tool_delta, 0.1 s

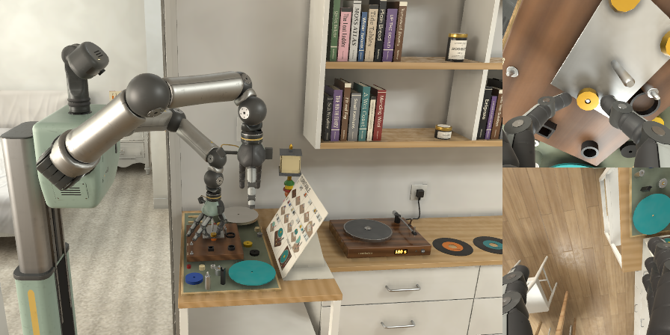R 8 501 1277, 0 100 0, -3 0 100, 126, tips 0 -75 145, 23 74 147, 0 74 147, -23 74 147. L -137 880 1790, -1 100 -1, 79 1 61, 31, tips 0 25 145, 23 -102 129, 0 -24 147, -23 -103 129. Base. Camera 954, 1 32 95, 100 -2 0

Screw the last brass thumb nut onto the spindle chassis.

R500501500 L500499503501500500498t500499500i500500500m500502500r500500500 B500500500
